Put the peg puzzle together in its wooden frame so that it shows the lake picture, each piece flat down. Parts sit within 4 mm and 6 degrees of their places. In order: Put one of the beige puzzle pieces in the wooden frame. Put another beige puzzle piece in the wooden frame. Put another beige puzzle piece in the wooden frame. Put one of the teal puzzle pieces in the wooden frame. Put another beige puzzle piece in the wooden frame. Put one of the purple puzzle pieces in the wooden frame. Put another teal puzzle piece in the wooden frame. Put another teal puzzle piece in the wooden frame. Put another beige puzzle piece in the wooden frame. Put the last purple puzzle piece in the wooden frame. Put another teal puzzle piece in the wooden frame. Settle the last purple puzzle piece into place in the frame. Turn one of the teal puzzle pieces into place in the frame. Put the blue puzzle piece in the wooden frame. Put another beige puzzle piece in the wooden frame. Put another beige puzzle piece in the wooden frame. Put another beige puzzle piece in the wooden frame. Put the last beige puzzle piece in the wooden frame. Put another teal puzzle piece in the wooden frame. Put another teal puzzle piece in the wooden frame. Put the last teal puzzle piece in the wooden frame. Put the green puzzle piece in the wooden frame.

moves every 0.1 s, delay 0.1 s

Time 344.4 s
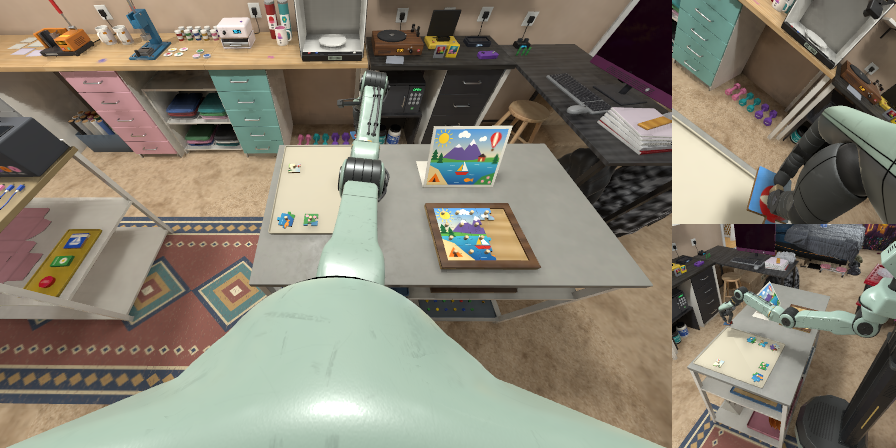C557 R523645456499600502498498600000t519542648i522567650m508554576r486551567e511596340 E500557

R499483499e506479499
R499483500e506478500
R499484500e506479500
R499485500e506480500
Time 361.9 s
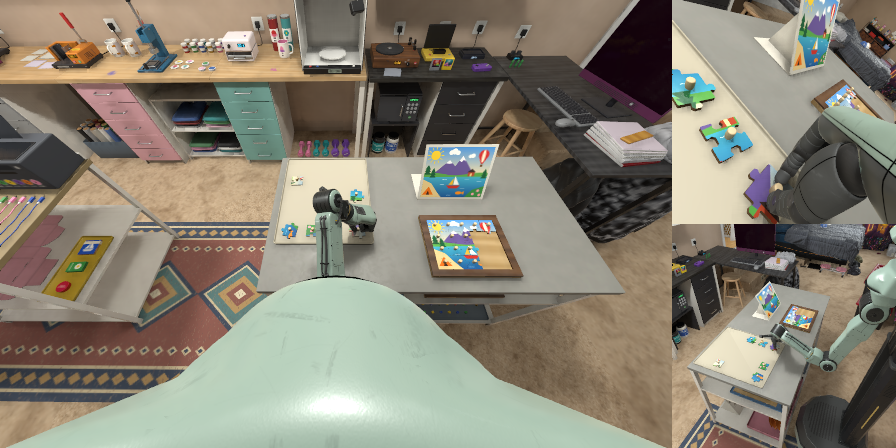C557 R522689362501600501596499530000t519542649i521570651m508552589r486548580e494662271 E500557

R499494500t501507497i501493497m500500499r500500498
R499490500t501512496i502489496m500500496r500500496
R499487500500499500500t501513496i502488496
R501487501500496500500m500500496r500500496
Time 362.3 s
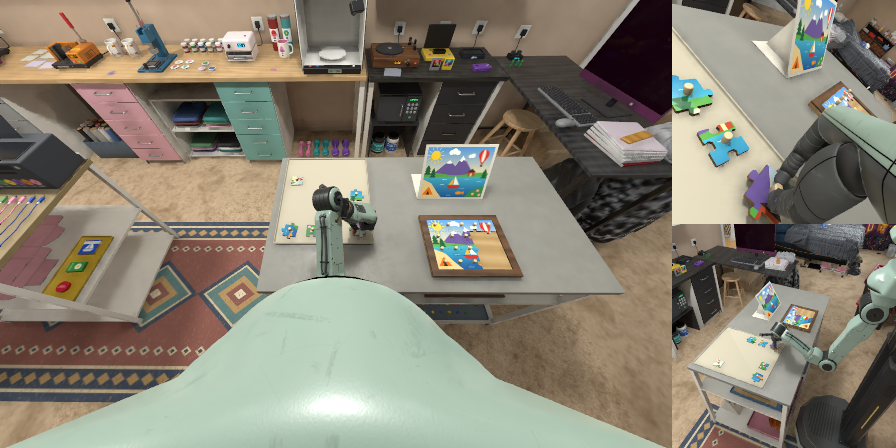C557 R522684362501600501595499530000t519544648i522569650m508552586r486548576e494662273 E500557

R504488501500493500500t502512496i502488496m500500496r500500497
R513490499500488500500m500500496r500500497
R524491498500484500500m500500496r500501497
R535493497500483500500
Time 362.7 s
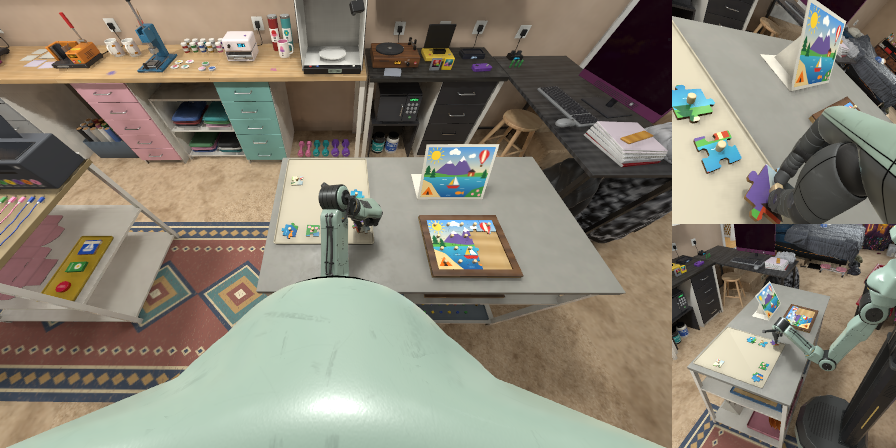C557 R529679362500600501589499546000t519544648i522569650m508552581r486549572e497663271 E500557

R542495496500484500500m500500496r500501497
R546497496500485500500
R547497496501485499500m500501497r500501497
R547498496501486499500
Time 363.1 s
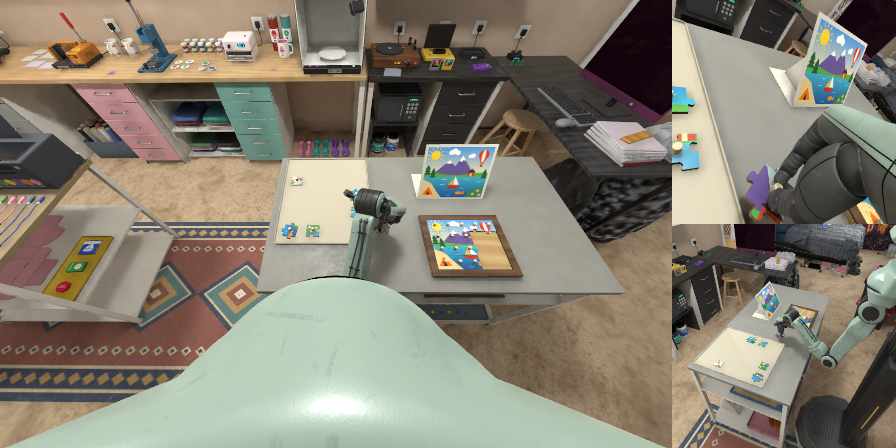C557 R549677361500600501575499567000t519544648i522569650m508553577r486550569e504663269 E500557

R547499496500487499500
R547499497500487499500m500501499r500501499
R547499497501486500500
R546500496501486500500
